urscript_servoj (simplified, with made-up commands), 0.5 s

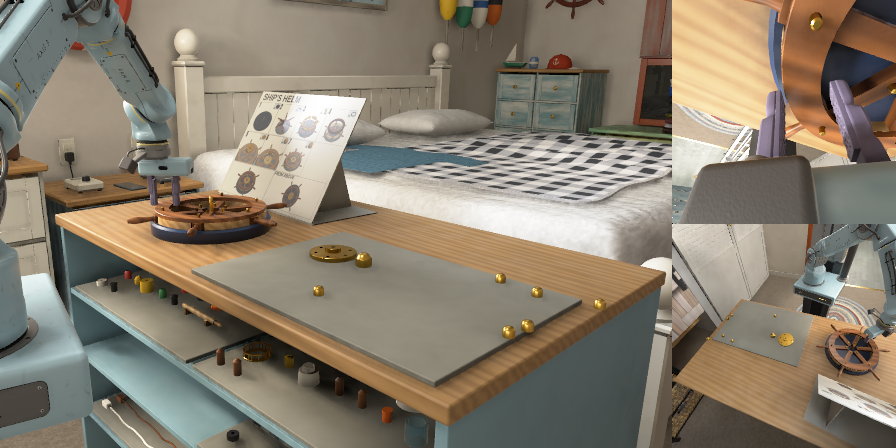R joints -56 49 -5 82 -10 58 -22, 424 477 60, 0 -1 -100, 83 -56 0, 35. Torso joints 505. Base. Camera 95 -767 332, 51 82 -25, 85 -53 1
servoj([-0.9756, 0.8524, -0.0937, 1.4322, -0.1828, 1.0124, -0.3878])
rq_move(130)
set_torso([0.505])
set_base([0.000, 0.000, 0.0000])

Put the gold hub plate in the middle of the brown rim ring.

servoj([-0.9079, 0.7618, -0.1320, 1.5200, -0.1592, 1.0172, -0.4306])
set_base([0.000, 0.000, -0.0003])
